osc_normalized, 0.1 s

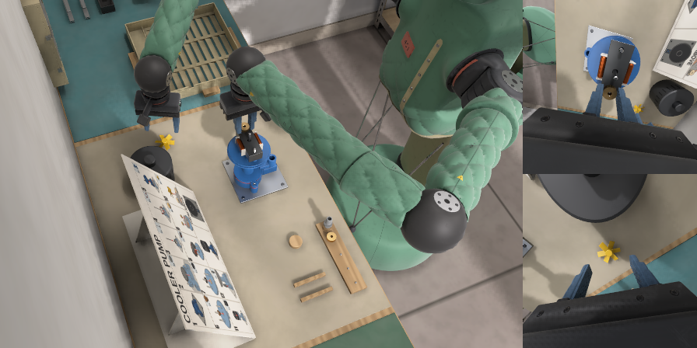R 871 -56 74, 0 0 -100, 92 -38 0, 68. L 690 93 191, 0 0 -100, 100 6 0, 24. Base. Camera 987 878 1306, -22 -49 -85, -94 34 5

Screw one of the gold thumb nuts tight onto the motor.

[0.000, 0.000, 0.000, 0.000, 0.000, 0.000, -0.24, 0.000, 0.000, 0.000, 0.000, 0.001, -0.160, 0.72, 0.000, 0.000, 0.000]
